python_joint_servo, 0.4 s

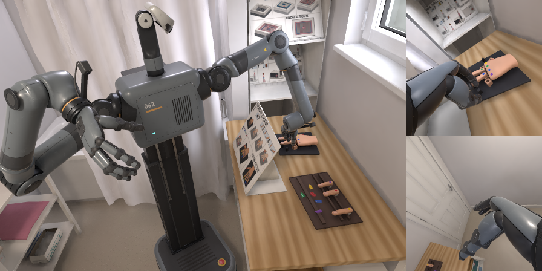R joints 29 69 23 122 -93 91 -89, 449 -187 616, 23 77 -59, 88 -43 -22, 96, tips 17 -13 122, 29 106 123, 6 107 125, -18 107 121. L joints 21 110 -87 102 -104 57 -12, 127 603 107, 3 12 -99, 90 -44 -2, 21, tips 17 -28 123, 25 -65 125, 6 -66 124, -13 -40 65. Torso joints 795. Base. Camera 965 -244 953, -76 33 -56, 46 88 -11
right.servo_j([0.498, 1.211, 0.396, 2.136, -1.625, 1.585, -1.557])
right.gripper.move(0.096)
right.move_thumb(0.017, -0.013, 0.122)
right.move_index(0.029, 0.106, 0.123)
right.move_middle(0.006, 0.107, 0.125)
right.move_ring(-0.018, 0.107, 0.121)
left.servo_j([0.373, 1.926, -1.522, 1.775, -1.808, 0.998, -0.214])
left.gripper.move(0.021)
left.move_thumb(0.017, -0.028, 0.123)
left.move_index(0.025, -0.065, 0.125)
left.move_middle(0.006, -0.066, 0.124)
left.move_ring(-0.013, -0.040, 0.065)
torso.move(0.795)
base.move(0.000, 0.000, 0.000)

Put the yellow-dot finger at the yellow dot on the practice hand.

right.servo_j([0.500, 1.211, 0.393, 2.136, -1.625, 1.584, -1.556])
left.servo_j([0.447, 1.831, -1.435, 1.714, -1.773, 1.160, -0.234])
left.move_thumb(0.017, -0.029, 0.123)
left.move_index(0.025, -0.066, 0.125)
left.move_ring(-0.013, -0.040, 0.066)
